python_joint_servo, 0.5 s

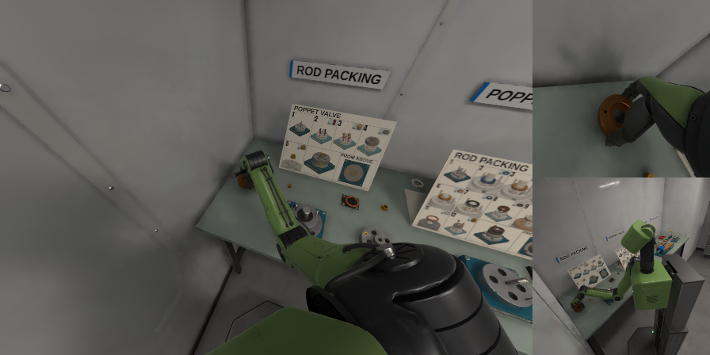R joints 27 3 87 -77 4, 628 -185 34, 0 0 -100, 100 -8 0, 89, tips 17 1 125, 22 105 124, 4 105 125, -23 93 123. Torso joints 738. Base. Head -26 49. Camera 122 -35 641, 59 -29 -75, -44 -90 0
arm.servo_j([0.473, 0.054, 1.515, -1.347, 0.075])
arm.gripper.move(0.089)
arm.move_thumb(0.017, 0.001, 0.125)
arm.move_index(0.022, 0.105, 0.124)
arm.move_middle(0.004, 0.105, 0.125)
arm.move_ring(-0.023, 0.093, 0.123)
torso.move(0.738)
base.move(0.000, 0.000, 0.000)
head.move(-0.451, 0.849)

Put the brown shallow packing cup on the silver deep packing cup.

arm.servo_j([0.472, 0.055, 1.519, -1.346, 0.074])
arm.gripper.move(0.074)
arm.move_thumb(0.016, 0.036, 0.122)
arm.move_index(0.020, 0.090, 0.127)
arm.move_middle(0.004, 0.093, 0.126)
arm.move_ring(-0.020, 0.084, 0.123)
torso.move(0.764)
